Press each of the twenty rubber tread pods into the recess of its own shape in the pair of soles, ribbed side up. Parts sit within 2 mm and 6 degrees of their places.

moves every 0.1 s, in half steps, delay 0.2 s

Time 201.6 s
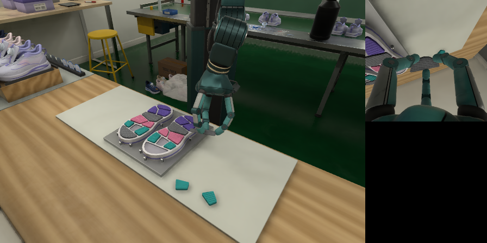C536 R515594369486584447509448415035t500475652i522513652m477513653e539545449

R447504496496594446500
R449508495499596448500
R449508495501598448500
R451508495503600451500
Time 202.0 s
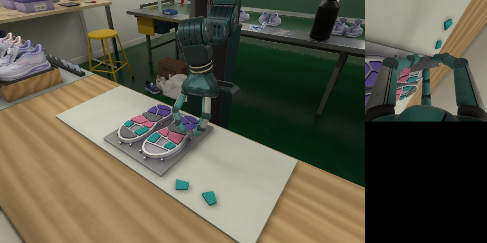C536 R505595369481586452436452440035t500475652i522513652m477513653e532543446

R449508497501600454500i494497498m508494497
R451508497503602457500
R451508497506604460500
R451510497507604464500
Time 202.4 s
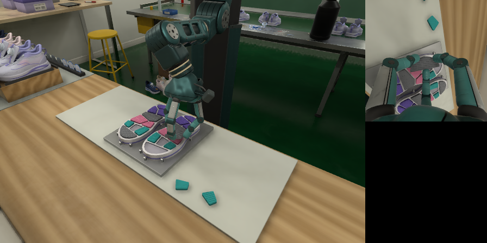C536 R494597368483593466402483501035t500475652i522513652m477513653e523540443

R451512497509604469500
R453514496513602472500
R456514495516592476500
R466518496519570481500
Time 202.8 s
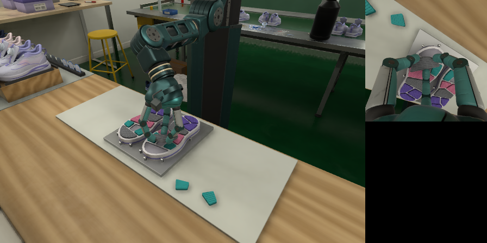C536 R484599368489598482428505569035t500475652i522513652m477513653e518538442

R478520497519546487500
R490514497511524493500
hold
Rt500504498i495499498m507495497
